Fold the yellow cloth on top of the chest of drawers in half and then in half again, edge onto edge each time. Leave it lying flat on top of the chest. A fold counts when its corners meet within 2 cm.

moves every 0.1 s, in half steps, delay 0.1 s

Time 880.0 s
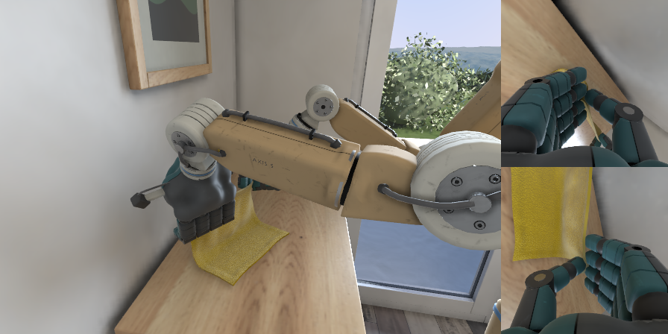C522 R503588431443581515430443544000t500489678i543512682m514512682r486512682l457512682e615571414 L470588388484585550447450568000t500514681i543493684m514493684r486493684l457493684e555534315

R496506501 L500502498
hold
hold
hold
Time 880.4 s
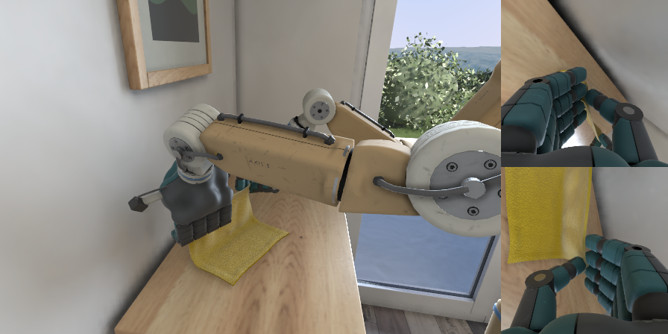C522 R502590431443581515430443544000t500489678i543512682m514512682r486512682l457512682e615571415 L469590389483585550447450568000t500514681i543493684m514493684r486493684l457493684e554532316

hold
L508496497
hold
hold
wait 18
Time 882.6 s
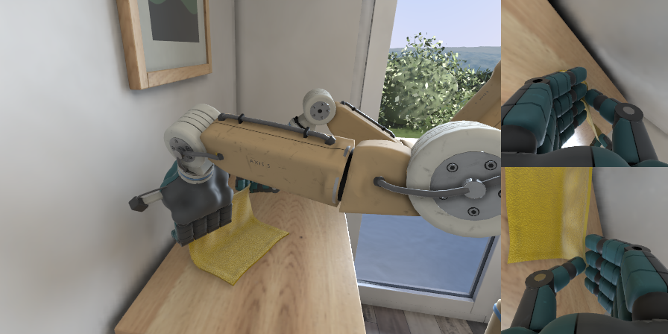C522 R502590431443581515430443544000t500489678i543512682m514512682r486512682l457512682e615571415 L469590389483585550447450568000t500514681i543493684m514493684r486493684l457493684e554532316

hold
hold
hold
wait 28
R505498495500500498500 L513498492
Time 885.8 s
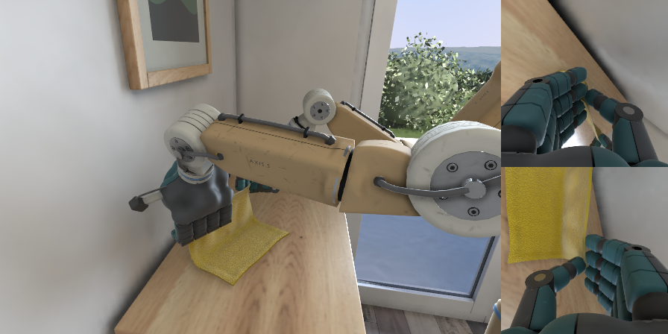C522 R502590431443581515430443544000t500489678i543512682m514512682r486512682l457512682e615571415 L469590389483585550447450568000t500514681i543493684m514493684r486493684l457493684e554532316

R511502492497500496500 L517500491
R518508489495500493500 L520508488
R524512486494500491500 L522510486
R525514481495500493500 L528518483
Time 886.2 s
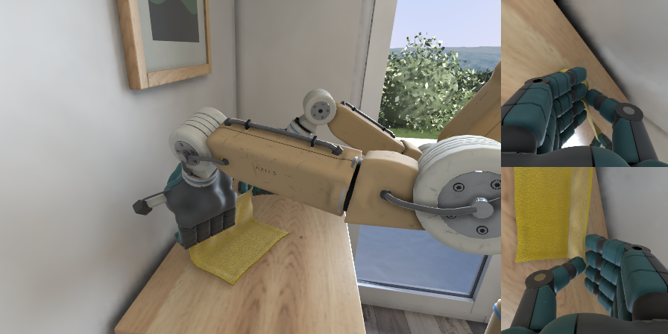C522 R504591430445583513429446545000t500489678i543512682m514512682r486512682l457512682e615571415 L471591388483585550447450568000t500514681i543493684m514493684r486493684l457493684e556535315

R525514477497500494500 L531520482
R532520474 L535524478
R540524471 L534524476
R542530472 L533526478
